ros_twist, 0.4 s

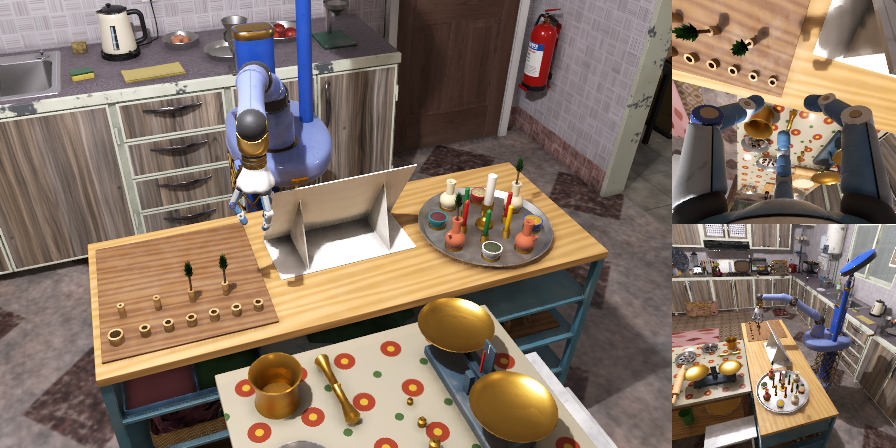R 664 -193 249, 9 -3 -100, 26 97 -1, 52, tips 0 -34 146, 29 17 147, -29 17 147. Base. Camera 1940 -432 1176, -76 27 -59, 33 94 0

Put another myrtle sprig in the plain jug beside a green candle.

twist: {linear: {x: -0.042, y: -0.179, z: -0.120}, angular: {x: -0.01, y: 0.01, z: 0.00}}
gripper: {position: 0.052}
thumb: {thumb_x: 0.000, thumb_y: 0.000, thumb_z: 0.000}
index: {index_x: 0.000, index_y: 0.000, index_z: 0.000}
middle: {middle_x: 0.000, middle_y: 0.000, middle_z: 0.000}
cmd_vel: {linear: {x: 0.000, y: 0.000}, angular: {z: 0.000}}
